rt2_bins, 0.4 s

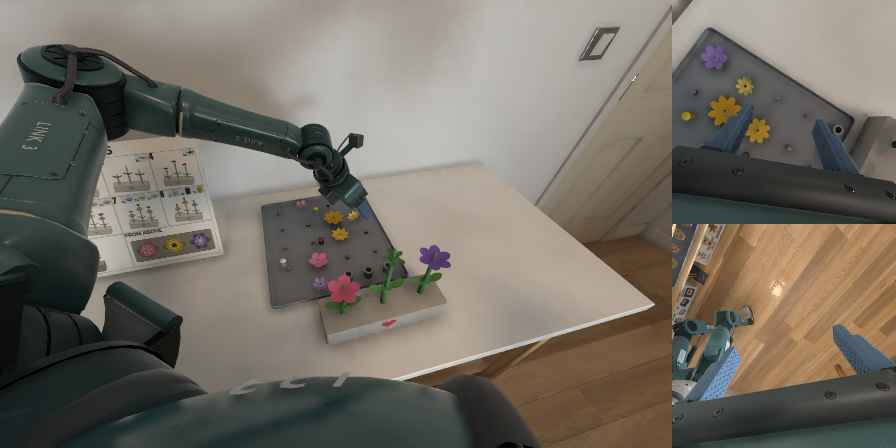R 229 -542 1148, 0 0 -100, 0 -100 0, 110. L 555 202 956, 43 -25 -87, -49 -87 0, 71. Base. Head 26 44. Camera 103 36 1357, 65 31 -70, 44 -90 0

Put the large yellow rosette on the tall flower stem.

0 128 128 128 128 128 128 0 164 185 84 127 128 205 90 128 128 128 128 128
